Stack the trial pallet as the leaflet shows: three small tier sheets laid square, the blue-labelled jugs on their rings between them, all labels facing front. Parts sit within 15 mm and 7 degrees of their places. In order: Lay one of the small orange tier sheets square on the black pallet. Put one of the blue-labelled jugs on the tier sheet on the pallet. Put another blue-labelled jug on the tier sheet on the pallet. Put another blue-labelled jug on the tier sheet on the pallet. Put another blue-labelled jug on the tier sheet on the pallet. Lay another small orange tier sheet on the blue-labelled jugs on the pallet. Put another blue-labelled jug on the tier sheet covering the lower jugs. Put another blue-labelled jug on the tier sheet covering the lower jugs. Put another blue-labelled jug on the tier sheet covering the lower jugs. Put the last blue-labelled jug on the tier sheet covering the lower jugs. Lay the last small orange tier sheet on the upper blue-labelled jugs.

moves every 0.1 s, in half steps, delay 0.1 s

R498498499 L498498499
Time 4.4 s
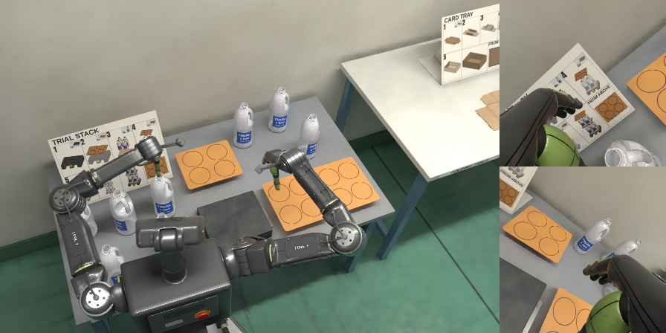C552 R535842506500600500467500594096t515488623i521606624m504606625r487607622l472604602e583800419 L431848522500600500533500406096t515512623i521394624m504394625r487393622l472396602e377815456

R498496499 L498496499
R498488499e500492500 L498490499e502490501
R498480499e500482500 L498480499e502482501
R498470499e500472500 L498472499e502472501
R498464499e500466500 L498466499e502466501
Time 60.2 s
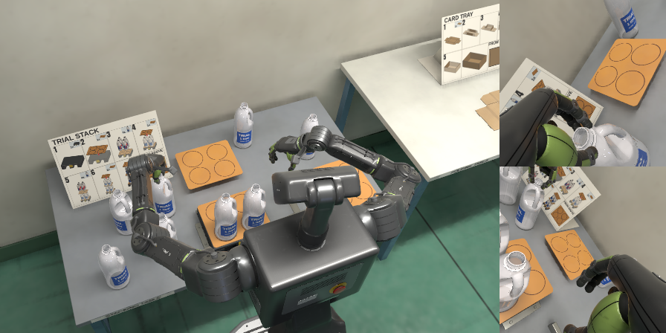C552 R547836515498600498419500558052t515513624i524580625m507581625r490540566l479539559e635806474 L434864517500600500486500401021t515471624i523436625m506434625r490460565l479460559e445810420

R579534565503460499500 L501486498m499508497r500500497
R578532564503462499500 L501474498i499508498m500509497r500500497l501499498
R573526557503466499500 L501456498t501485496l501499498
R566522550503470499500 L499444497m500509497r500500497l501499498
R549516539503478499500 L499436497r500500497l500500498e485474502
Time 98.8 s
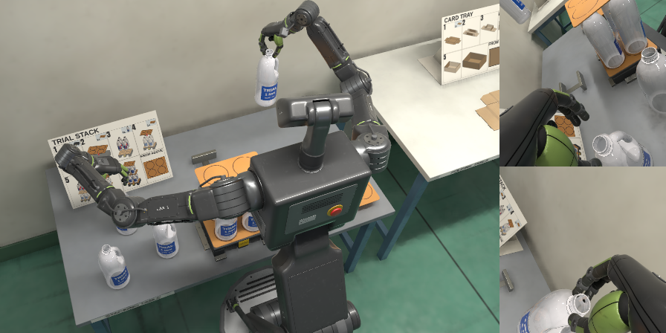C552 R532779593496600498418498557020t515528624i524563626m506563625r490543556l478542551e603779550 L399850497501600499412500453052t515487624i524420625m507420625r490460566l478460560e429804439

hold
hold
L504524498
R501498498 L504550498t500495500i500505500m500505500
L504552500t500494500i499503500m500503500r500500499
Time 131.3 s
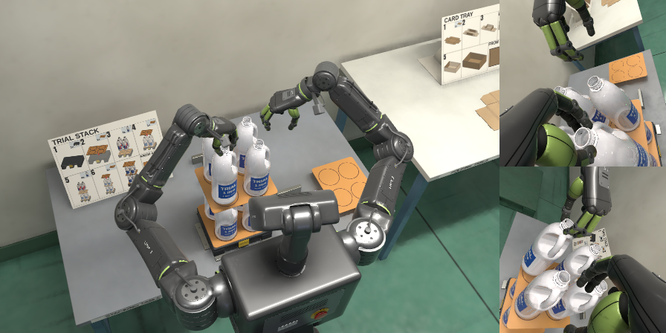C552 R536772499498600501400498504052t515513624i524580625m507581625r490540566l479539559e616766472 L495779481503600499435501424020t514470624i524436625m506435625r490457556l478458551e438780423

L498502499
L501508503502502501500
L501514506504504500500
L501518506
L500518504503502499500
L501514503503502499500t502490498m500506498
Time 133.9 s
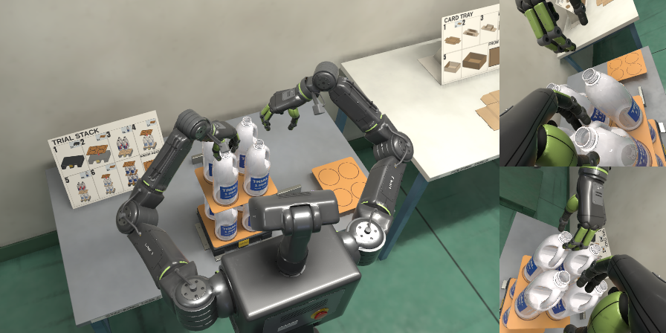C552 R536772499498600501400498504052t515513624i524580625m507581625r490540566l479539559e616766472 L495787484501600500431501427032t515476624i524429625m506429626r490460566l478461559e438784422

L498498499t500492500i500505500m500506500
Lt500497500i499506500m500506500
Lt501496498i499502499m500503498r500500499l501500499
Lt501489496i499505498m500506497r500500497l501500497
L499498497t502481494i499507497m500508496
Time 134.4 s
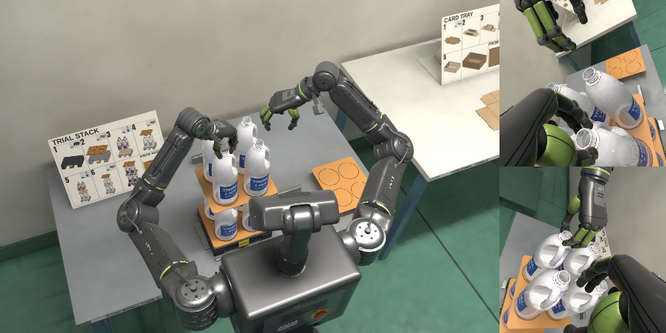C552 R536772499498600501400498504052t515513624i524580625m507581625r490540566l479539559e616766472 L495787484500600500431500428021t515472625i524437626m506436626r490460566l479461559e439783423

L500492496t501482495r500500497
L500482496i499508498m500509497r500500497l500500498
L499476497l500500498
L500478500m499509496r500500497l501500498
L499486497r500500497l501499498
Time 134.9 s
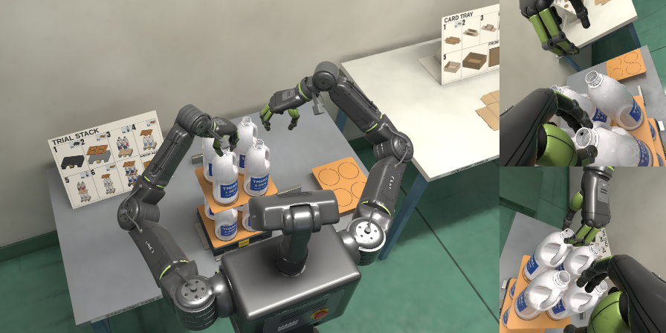C552 R536772499498600501400498504052t515513624i524580625m507581625r490540566l479539559e616766472 L495783485500600500431500428019t516470624i524437625m507436626r490460561l479461555e439782423

L499494497
Lr500499497l500500498
Ll500500498
L499502494500504500500
L500510493500514500500
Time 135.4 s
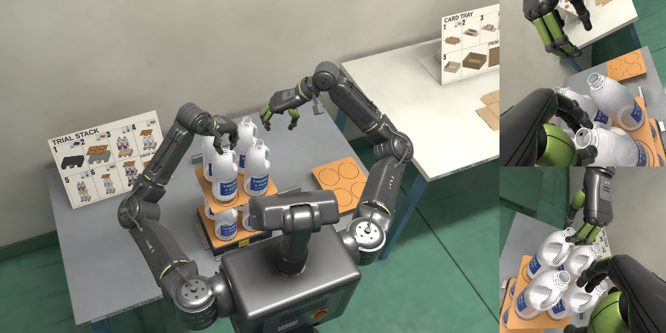C552 R536772499498600501400498504052t515513624i524580625m507581625r490540566l479539559e616766472 L496783485500600500431500428018t515470624i524438625m506437625r490460558l479460552e440780424

L501514491500520500500r500499499l500499499
L501512491501516498500
L500508493501510498500
L499506494500506500500t500483495r499498499l500499499
hold
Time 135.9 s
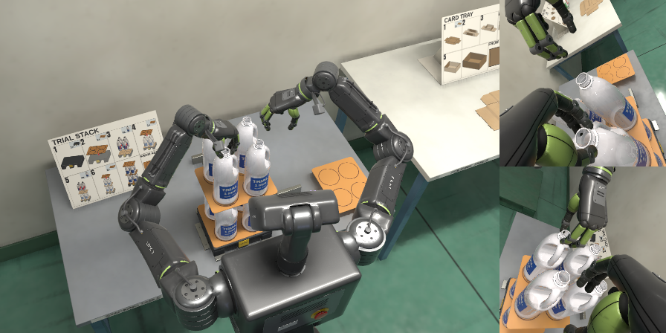C552 R536772499498600501400498504052t515513624i524580625m507581625r490540566l479539559e616766472 L496786484500600500422500437018t515470624i524438625m506437625r490459557l479459551e440783423

L500502496
Lt500491497i499504499m500505498
L499500497t500499500i500501500m500501500r500501500
Lt501502500i500498500m500498500
Lt501504500i500496500m500496500
Lt500509500i500489500m500491500r500500502l500501502
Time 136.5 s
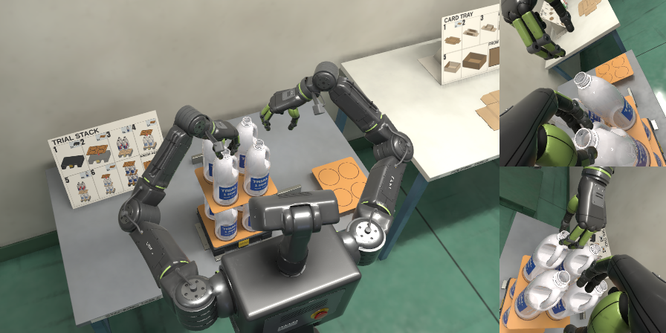C552 R536772499498600501400498504052t515513624i524580625m507581625r490540566l479539559e616766472 L496787484500600500422500438021t515472624i524437625m505435626r490458556l478458551e440784423

Lt500516500i500483500m500484500r500501506l501502503
Lt500512500i500486500m501488500r500501505l501502506
Lt500507500l500501503
Li499498500r500502503
Lr500502503l500500502
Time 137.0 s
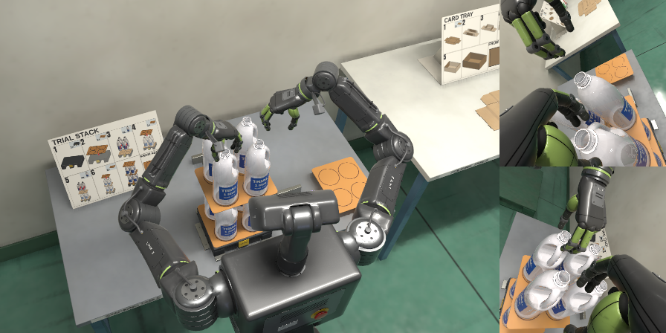C552 R536772499498600501400498504052t515513624i524580625m507581625r490540566l479539559e616766472 L496787484500600500422500438052t515486624i524420625m506420625r490459561l479460555e440784423

hold
R498498499497502501500 Lr500500502
R498500503493506503500 Ll500500502
R499504509490512508500 Lr500499501
R502506513485518512500e502526501 Lr500499501
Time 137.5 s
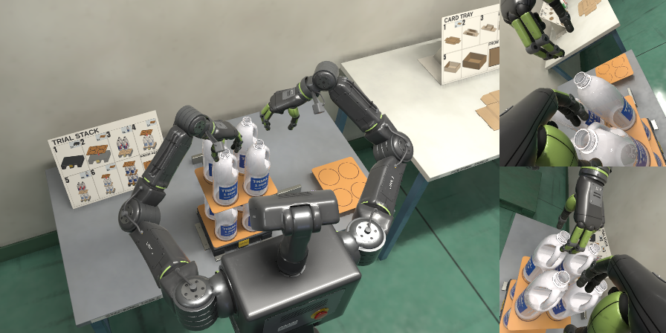C552 R536772500497600499400497506052t515513624i524580625m507581625r490540566l479539559e616766472 L496787483500600500422500438052t515487624i523420625m506420625r490461565l478460558e440784423

R503508518479522515500e497536501 L499498497r500499501l501500501
R504512524475526518500e501540498
R507514530471530520500e505540496
R515520537466534521500e507548493
R521524541460540522500e506556490
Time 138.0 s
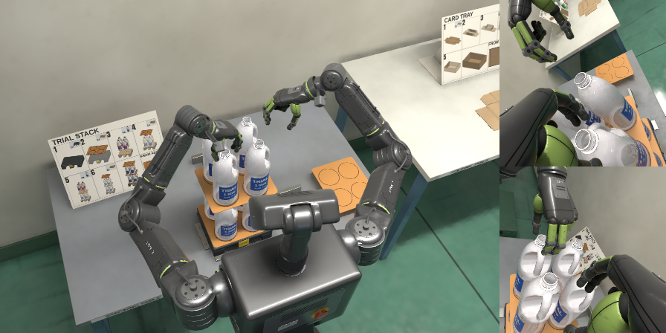C552 R536775505480596482405486529052t515513624i524580625m507581625r490540566l479539559e618775471 L496787484500600500422500438052t515487624i523420625m506420625r490460566l479460559e440783423

R530526547456544525500e509558485
R539536555454548525500e514560481
R550544559451550526500e516560474
R564550560448552527500e518560471
R575556561447556529500e521558466
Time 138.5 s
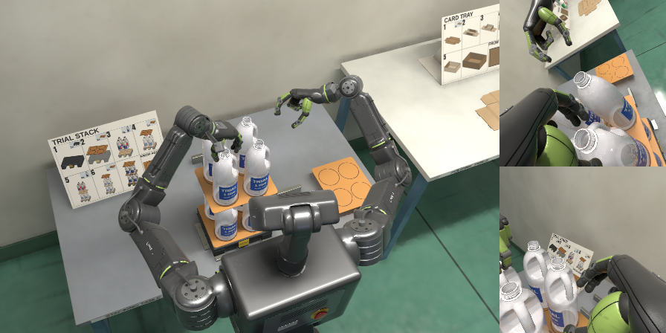C552 R545784519447575461430487570052t515513624i524580625m507581625r490540566l479539559e621791466 L496787484500600500422500438052t515487624i523420625m506420625r490460566l479460559e440784423

R588568559445556527500e522558460
R603570554445558527500e523550458
R613578549447558526500e526546455
R623580541449558525500e527540453
R631582531450558523500e528536451
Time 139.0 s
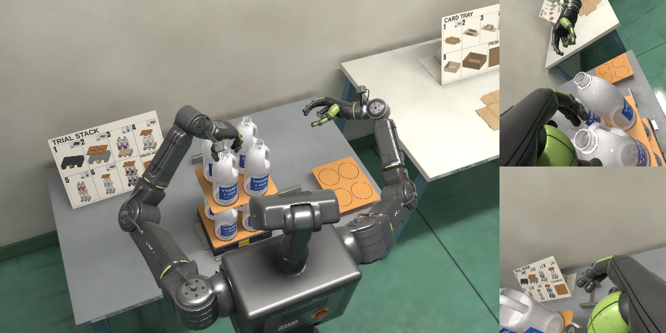C552 R569801535412536471476518595052t515513624i524580625m507581625r490540566l479539559e629805454 L496787484500600500422500438052t515487624i523420625m506420625r490460566l479460559e439784423

R636580520453556523500e526530450
R637578510458554523500e525524452
R637572500461552521500e524518454
R633568490465550518500e523514455
R623558484471546517500e522510460
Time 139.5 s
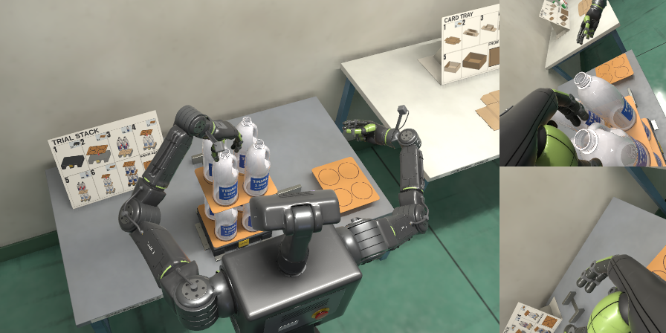C552 R606822542401510511515556582052t515513624i524580625m507581625r490540566l479539559e636813441 L496787484500600500422500438052t515487624i523420625m506420625r490460566l479460559e439784423

R611548479474542515500e520506463
R599540477479536511500
R587532476485530509500
R570524478488524509500
R551516482491520506500
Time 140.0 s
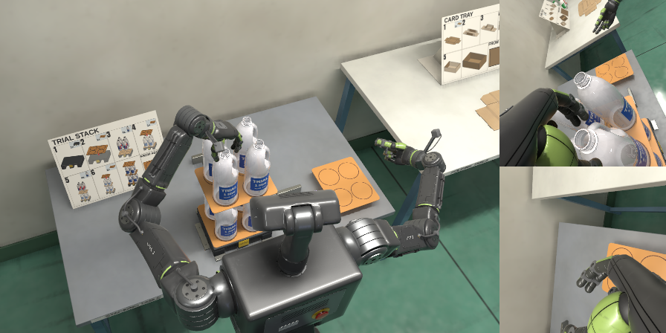C552 R636835538411504545532575558052t515513624i524580625m507581625r490540566l479539559e642814430 L496787484500600500422500438052t515487624i523420625m506420625r490460566l479460559e439784423

R533508488493514503500
R515504491496506502500
hold
R499496497
hold
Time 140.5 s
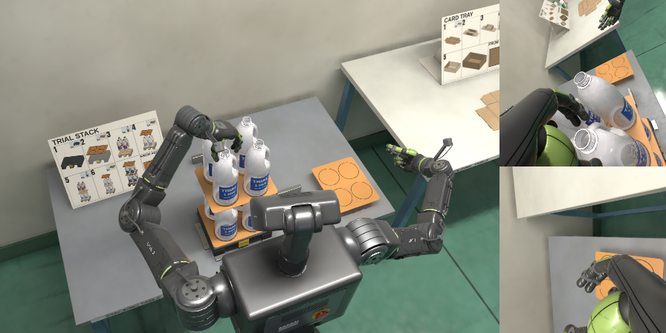C552 R645838536416503554535579550052t515513624i524580625m507581625r490540566l479539559e643814427 L496787484500600500422500438052t515487624i523420625m506420625r490460566l479460559e439784423

hold
R498498496
hold
R496496495
hold
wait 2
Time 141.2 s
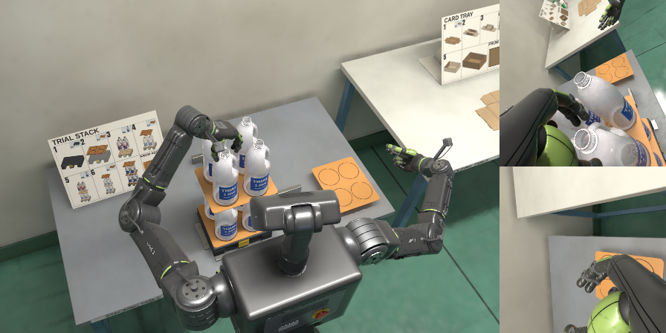C552 R645838536416503554535579550052t515513624i524580625m507581625r490540566l479539559e643814427 L496787484500600500422500438052t515487624i523420625m506420625r490460566l479460559e439784423

R497514486496504502500t500502500i500499500m500499500 L498490496
R494534475490510505500t501507500i500497500m500497500r500500499l500501499 L496480495
R490556463483514508500t500505500i500495500m500495500r500500501l500501500 L498460496
R488570455480518509500t500504500i500495500m500495500 L499448497
R488582448478520510500t500503500i500495500m500495500r500500501l500500501 L499460497
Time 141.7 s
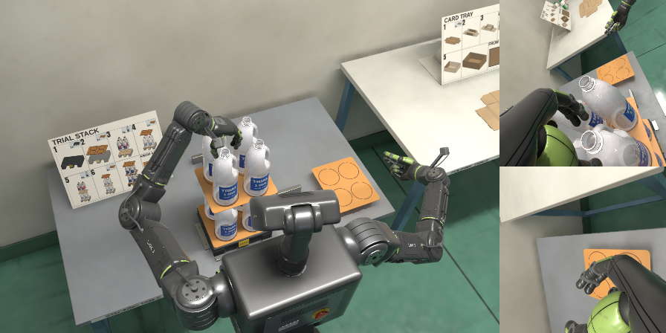C552 R643847531420505560535585540044t515518624i524577625m507577625r490540566l479539559e643817422 L496781484500600500422500438052t515487624i523420625m506420625r490460566l479460559e440781424

R488586443477522511500t500503500i500495500m500495500
R489586442477524511500t500503500i500495500m500495500
R489584442477524511500t500503500i500496500m500496500
R490586444477524511500t500503500
R489590449477526511500t500502500r500500499
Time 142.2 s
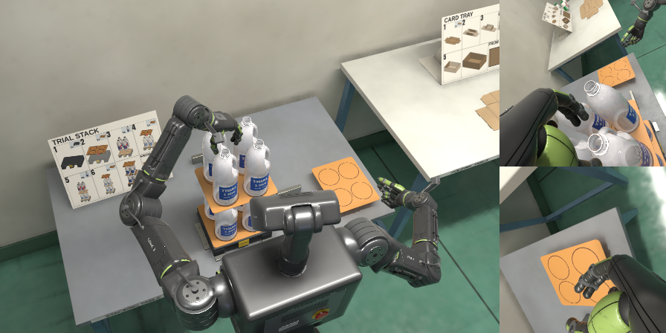C552 R641871517434512574531594513033t515522624i524570625m506570625r490540567l479539559e641824408 L496778484500600500422500438052t515487624i523420625m506420625r490460566l479460559e441778425

R485592456477526511500t500507499i500496499m500496499r500500498l500500499
R482592461478526510500t500502500i500498500m500498500r500500499l501500500
R479590469479526511500t500508498i499496499m500495498r500501498l500500498
R476586478479526511500t500498501i500502501m500502501r500500501l500500501
R475570494480524509500
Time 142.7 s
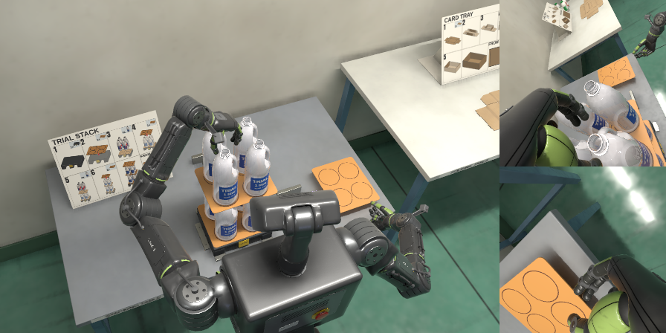C552 R638897507452522585520597487022t515528623i523566625m506566624r490540565l479539558e634831402 L496778484500600500422500438052t515487624i523420625m506420625r490460566l479460559e441778425

R475550506481522507500m500503501
R479528511485518505500i500501500
R486512510491512504500e496500521
R494502506
R499496502498502499500
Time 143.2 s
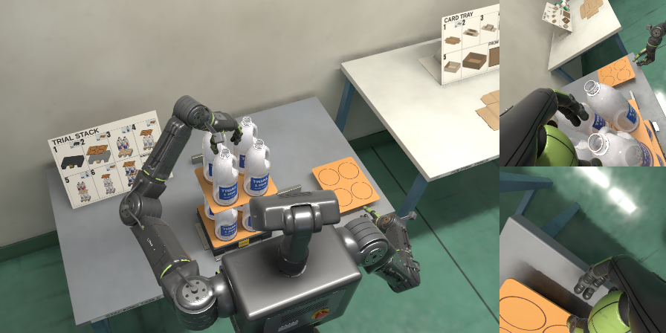C552 R633908509464530588511595472029t515525625i523569626m506569625r490540566l479539560e629834408 L496778484500600500422500438052t515487624i523420625m506420625r490460566l479460559e441778425

hold
hold
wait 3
R500496500
hold
hold
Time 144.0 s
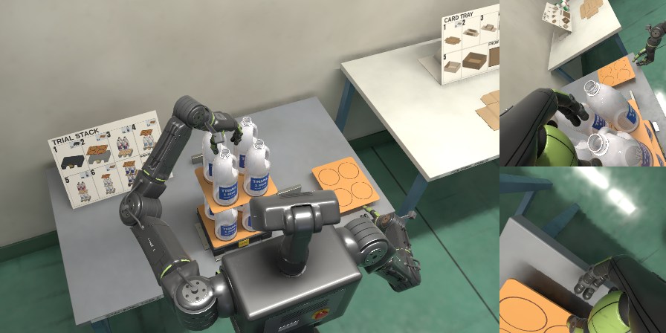C552 R633908510464531588512595471029t515525625i523569626m506569625r490540566l479539560e629834409 L496778484500600500422500438052t515487624i523420625m506420625r490460566l479460559e441778425

hold
R489502521
R480506544
R476508551
R478508543500500500500t500504500i500496500m500496500
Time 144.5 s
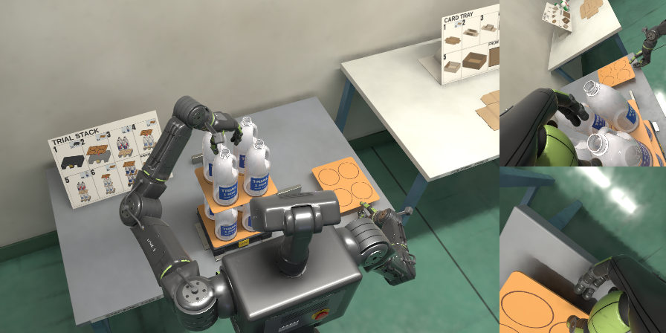C552 R631909516464531588512595472029t515525625i523569626m506569625r490540566l479539560e627834414 L496778484500600500422500438052t515487624i523420625m506420625r490460566l479460559e441778425

R486504531t500506498i500497499m500498499l500500499
R492500521t500506500i500495500m500496500
R498498511t500505500i500495500m500495500
R500496504t500502501m500496501
Rt500504500i500495500m500495500l500500501
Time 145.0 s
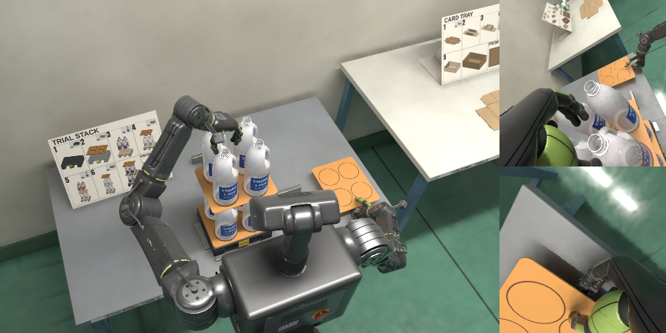C552 R628910523464531588512595472017t515531624i524563626m506563625r490540566l479539559e622835423 L496778484500600500422500438052t515487624i523420625m506420625r490460566l479460559e441778425

Rt500504500i500495500m500495500
R498496499t500505500i500495500m500495500
Rt500505500i500494500m500495500
Rt500505500i500494500m500495500
R499496497502500501500t499505500i500494500m500494500
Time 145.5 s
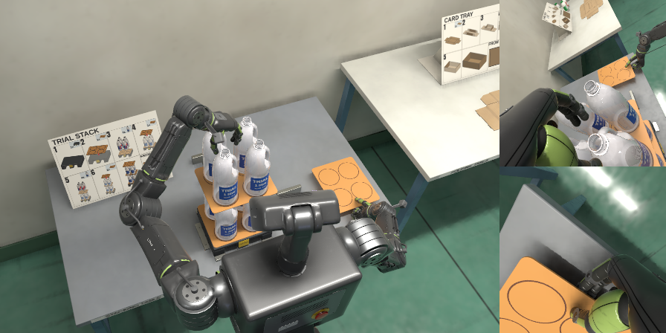C552 R628910523464531588512595472004t516537625i524555626m506556625r490540566l478539560e622834424 L496778484500600500422500438052t515487624i523420625m506420625r490460566l479460559e441778425

R499490497507500504500t500502499i500498499m500499499
R499482497515500507500t500508497i499496498m499497498r500500499l501500499
R499468497523500509500t502515494i498494497m499495497r500500497l501500497
R500456496529500511500t502518492i498492496m499493496
R499444494532500513500t502517493i498491496r500500497
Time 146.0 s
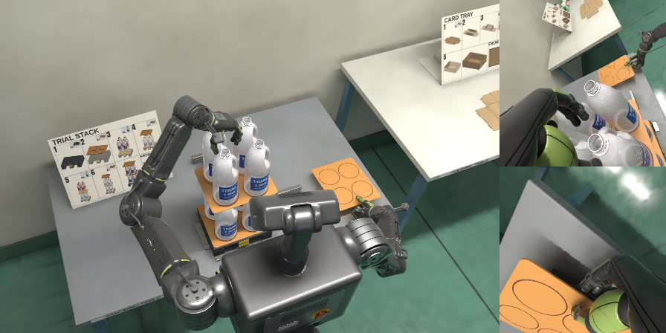C552 R628905524463518591506598484000t515540624i524553626m506553625r490540564l479539558e622836420 L496778484500600500422500438052t515487624i523420625m506420625r490460566l479460559e441778425

R498436496532500513500m500493496r500500497l500500497
R499438497527500510500m500494497
R500448496519500507500r500500497
R500468496r500500497l501501498
R499486497503500502500
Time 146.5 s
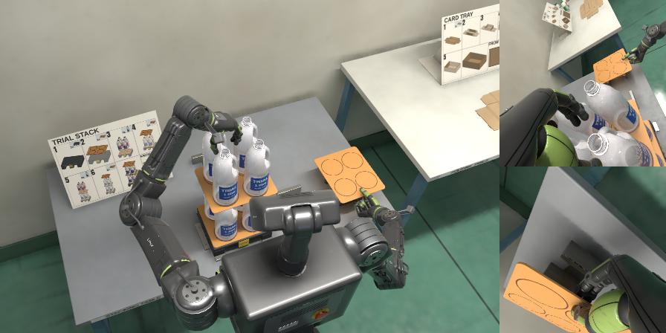C552 R628890523463494593498600506000t515539624i524552625m506553624r490540560l479539555e621839411 L496778484500600500422500438052t515487624i523420625m506420625r490460566l479460559e441778425

Rr500501497l500501498
hold
R499494497 L498496496
R497474498503492502500r499501499l500501499 L493484489
R497450498505486503500 L487470483499500497500
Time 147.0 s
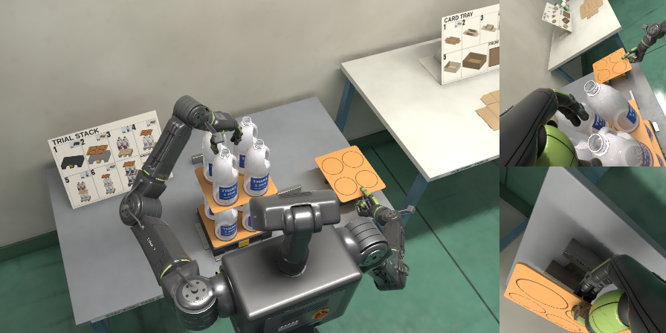C552 R628889523462493592497600506000t515539624i524552625m506553624r490541557l479541552e621839410 L496778484500600500422500438052t515487624i523420625m506420625r490460566l479460559e441778425

R490426496507480504500 L481454477
R478414494507474507500r500502499l500501499 L478444470
R465406495509470508500 L479438466
R456404499511470509500e530480504 L481436462499502497500e481454488
R450408502508472510500 L480440457e471450478
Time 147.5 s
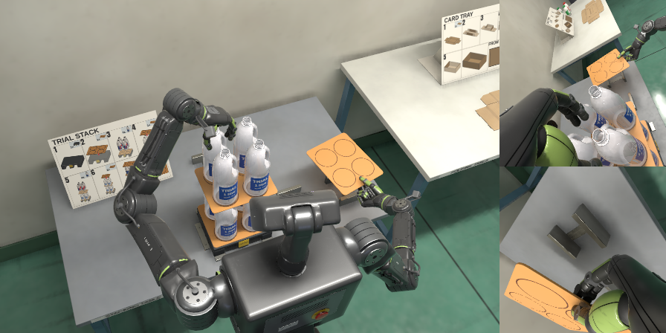C552 R622868522444484581489599512000t515539624i524552625m506553624r490543556l478542551e628835408 L491764477502600500422501438052t515487624i523420625m506420625r490460566l479460559e438771424

R444412503507472511500 L481446451e469452474
R443416500507472511500 L489460446499500502500e472462473
R443416500507472511500 L498474447e478474479
R442422499507472511500 L501488456501498503500e483486482
R444416503506472513500 L501490468e486486484
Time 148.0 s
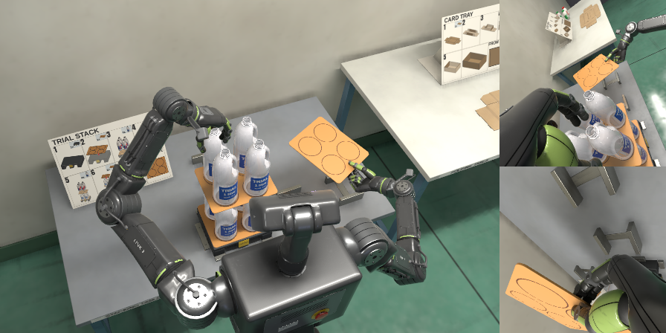C552 R606845522427474563476596513000t515539624i524552625m506553624r490543556l478542551e633830412 L488754464501600499421500438052t515487624i523420625m506420625r490460566l479460559e431761417

R443416500503472514500 L500498481
R443410500502470513500 L498496492
R443412498502468513500
R445412497500468512500
R447414495498466511500
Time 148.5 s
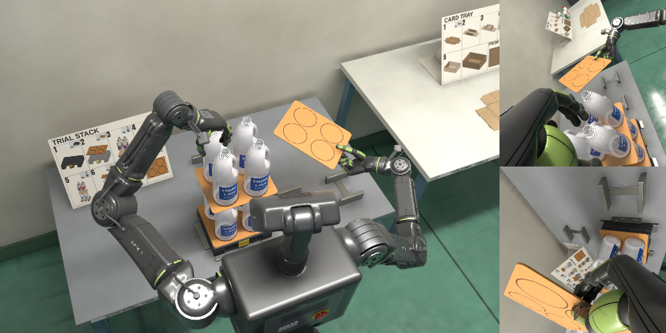C552 R591823522417463541462592506000t515539624i524552625m506553624r490543556l478542551e635826423 L488754462501600499422500438052t515487624i523420625m506420625r490460566l479460559e428759415

R447414495498464508500
R440416494498464503500
R434418492500466500500
R427424488499466497500
R422430485501468494500
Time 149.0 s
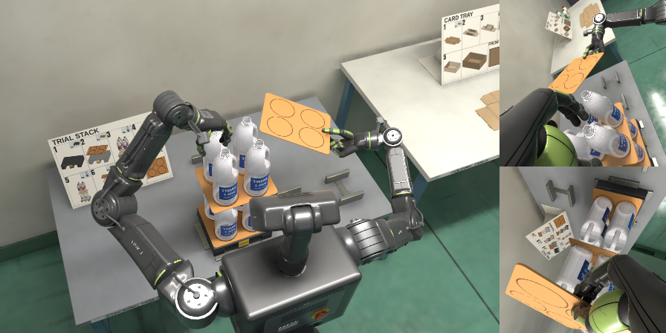C552 R575801520409460514459591491000t515539624i524552625m506553624r490543556l478542551e633817439 L488754462501600499422500438052t515487624i523420625m506420625r490460566l479460559e428759415

R416436484504470490500
R413442481505470489500
R409446479506472487500
R409450477508472486500t503518493i497491496m499495498
R406454477511474486500
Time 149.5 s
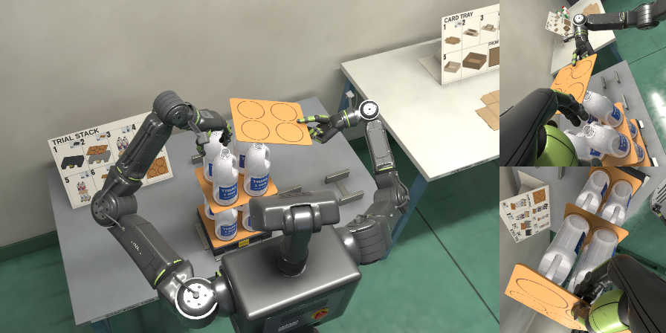C552 R552786515406470487472595485000t515539624i524552625m506553624r490543556l478542551e623809456 L488754462501600499422500438052t515487624i523420625m506420625r490460566l479460559e428759415

R403460478511476486500
R410466478512478484500
R424472479514480485500
R447480486512488488500
R472490492508494491500
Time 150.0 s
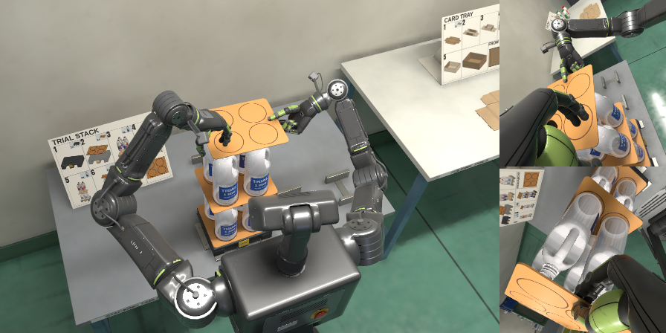C552 R529778510408486464488599491000t515540624i523552625m505553624r490543556l478542551e607799469 L488754462501600499422500438052t515487624i523420625m506420625r490460566l479460559e428759415

R489494495506498494500
R498496496
hold
hold
hold
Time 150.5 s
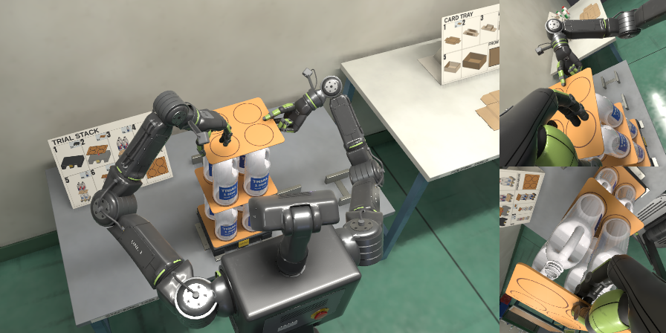C552 R527777509408490463492600494000t515540624i523552625m505553624r490543556l478542551e604797471 L488753462501600499422500438052t515487624i523420625m506420625r490460566l479460559e429759415

hold
hold
R500498496
hold
hold
R498498496
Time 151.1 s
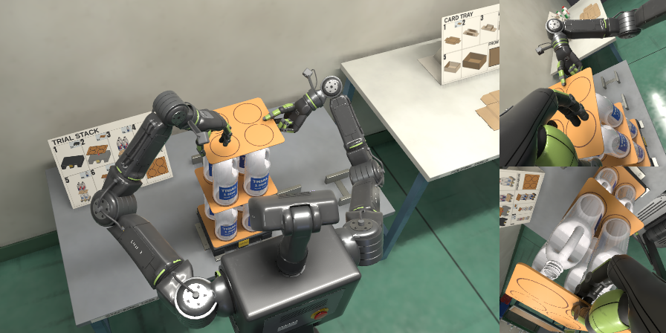C552 R527778509408490463492599494000t515540624i523552625m505553624r490543556l478542551e604797471 L488754462501600499422500438052t515487624i523420625m506420625r490460566l479460559e429759415

hold
R498508496499500502500
R499526497498498503500
R499534497
R498530499
R498520499
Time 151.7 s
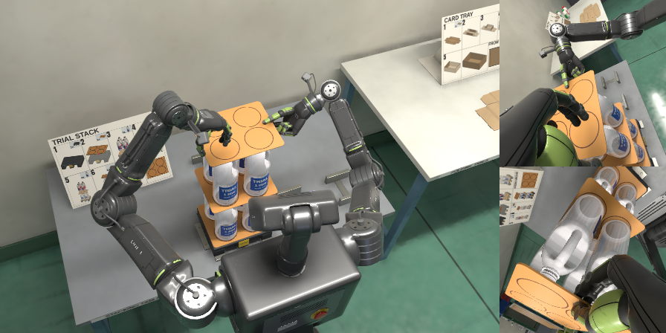C552 R526782509408488462490599493000t515540624i523552625m505553624r490543556l478542551e604800470 L488754462501600499422500438052t515487624i523420625m506420625r490460566l479460559e429759415

R499512497
R499506497t501509497i499495498m500497499
R499502497t500499500i500499500m500499500
R499502497t500498500i500502500m500502500
Rt500496500i500505500m500505500
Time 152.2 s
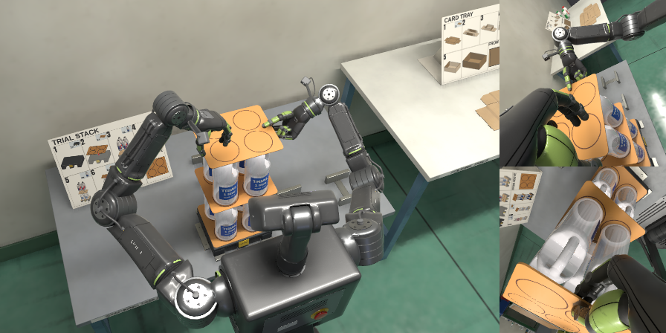C552 R526786510408488462490599493000t515538624i523553625m506553625r490543556l478542551e605801469 L488754462501600499422500438052t515487624i523420625m506420625r490460566l479460559e428759415

Rt500491500i500511500m500512500r500499502l500499501
Rt500486500i500515501m500513501r500497503l501498504
Rt500489500m500510501r500498506l500499503
Rt500495500i501506500r500499504l501498505
Ri501502500m501502500r500500503l500500503
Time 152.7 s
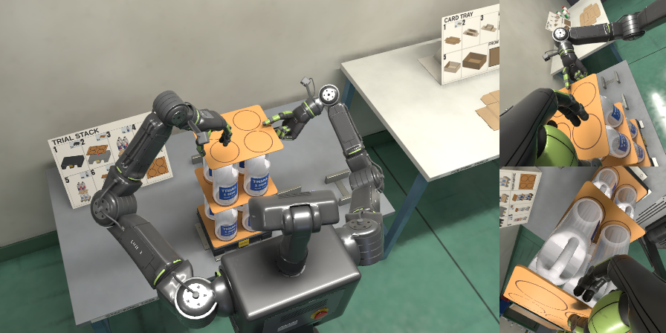C552 R526787510408488462490599493027t515525624i523567626m506567625r490540559l478541554e605802469 L488754462501600499422500438052t515487624i523420625m506420625r490460566l479460559e428759415

Rr500500502l500500503
R504496498r500500502l500500502
R510496499r500500502
R526494507r500500502
R547492515r500500502l500500501
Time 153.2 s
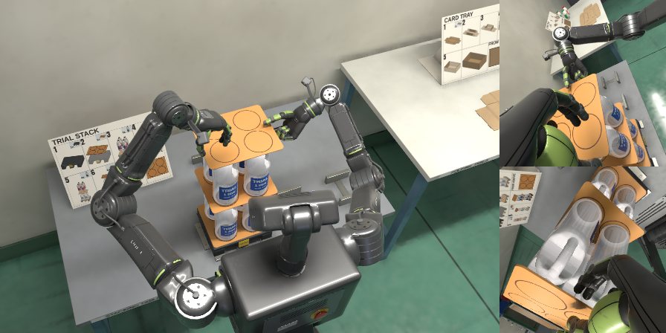C552 R527786510408488462490599493029t515524624i524569626m507568625r490540563l478540558e605801469 L488754462501600499422500438052t515487624i523420625m506420625r490460566l479460559e428759415

R564488523r500500502e533470499
R576488528502504501500e538466500
R580488530t500489500i500512500m500512500l501499501e536466499
R575488527502504501500t500487500i500513500m500513500e533464499
R562488522t500490500i500510500m500510500e520466503
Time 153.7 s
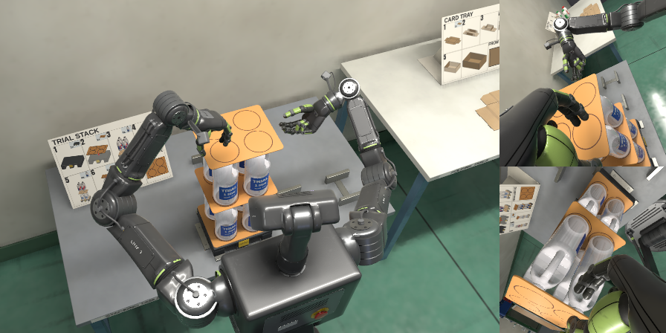C552 R545784517408488464490599494033t515523624i524571626m507571625r490540566l478540559e614795468 L488754462501600499422500438052t515487624i523420625m506420625r490460566l479460559e428759415

R546490517500496500500t500484500i500515500m500515500e501466510
R529494511498494499500t500485500i500514500m500515500e493472512
hold
hold
hold
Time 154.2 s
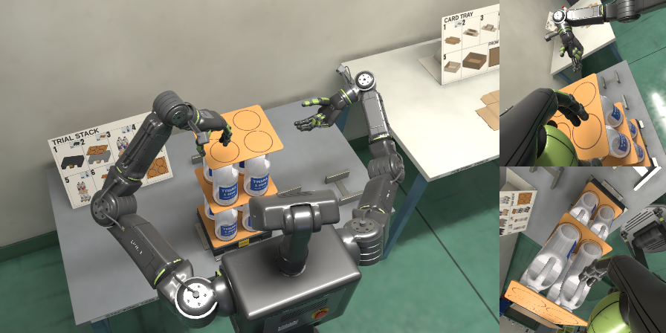C552 R556783521408488462490599493078t515500625i524593626m507594625r490540566l479539560e616788469 L488754462501600499422500438052t515487624i523420625m506420625r490460566l479460559e428759415

hold
hold
hold
hold
hold
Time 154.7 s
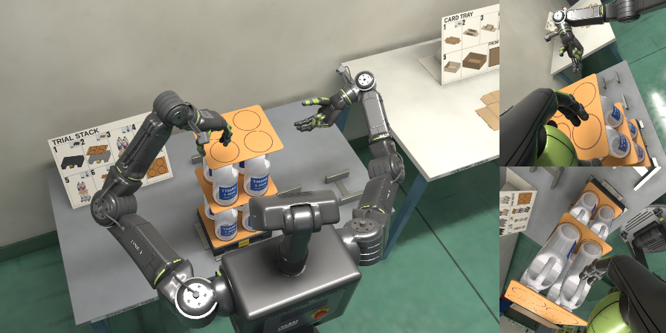C552 R556783521408488462490599493081t515498624i524594626m507595625r490540566l479539560e616788469 L488754462501600499422500438052t515487624i523420625m506420625r490460566l479460559e428759415

hold
hold
hold
hold
hold
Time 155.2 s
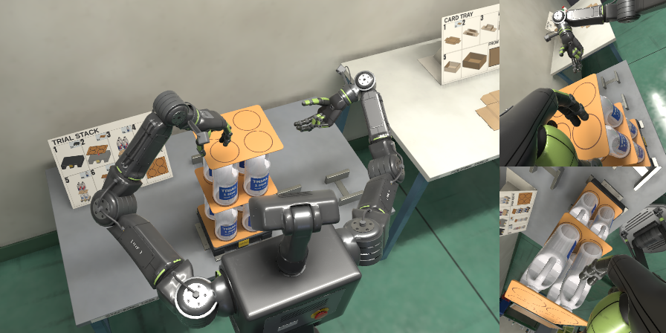C552 R556783521408488462490599493081t515498624i524594626m507595625r490540566l479539560e616788469 L488754462501600499422500438052t515487624i523420625m506420625r490460566l479460559e428759415

done
